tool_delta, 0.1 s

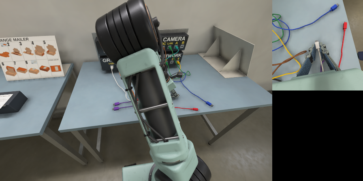R 255 534 499, 56 82 15, 27 -1 -96, 16. Base. Head -8 45. Camera 558, 0 71 71, 100 0 0

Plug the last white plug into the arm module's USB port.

R510501480500500500484 B500500500 E500501
